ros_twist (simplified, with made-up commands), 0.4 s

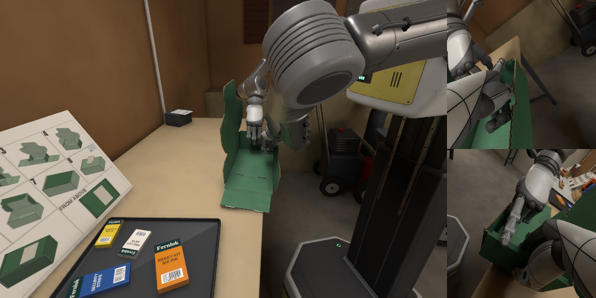R 368 -280 897, -2 -4 -100, 37 93 -4, 15, tips 17 40 132, 25 71 135, 7 71 135, -11 71 131. L 348 -151 874, -2 -6 -100, 11 99 -6, 0, tips 30 -104 101, 33 -171 75, 6 -37 82, -10 -34 77. Camera 636 527 1263, -14 -89 -43, -98 17 -4

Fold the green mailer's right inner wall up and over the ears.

right_twist: {linear: {x: 0.000, y: -0.003, z: -0.007}, angular: {x: 0.00, y: 0.00, z: 0.00}}
right_gripper: {position: 0.000}
right_thumb: {thumb_x: 0.001, thumb_y: 0.008, thumb_z: -0.004}
right_index: {index_x: -0.001, index_y: -0.009, index_z: -0.003}
right_middle: {middle_x: -0.002, middle_y: -0.006, middle_z: -0.003}
right_ring: {ring_x: 0.000, ring_y: -0.005, ring_z: 0.000}
left_twist: {linear: {x: 0.000, y: 0.000, z: 0.000}, angular: {x: 0.00, y: 0.00, z: 0.00}}
left_gripper: {position: 0.000}
left_thumb: {thumb_x: 0.000, thumb_y: 0.000, thumb_z: 0.000}
left_index: {index_x: 0.000, index_y: 0.000, index_z: 0.000}
left_middle: {middle_x: 0.000, middle_y: 0.000, middle_z: 0.000}
left_ring: {ring_x: 0.000, ring_y: 0.000, ring_z: 0.000}
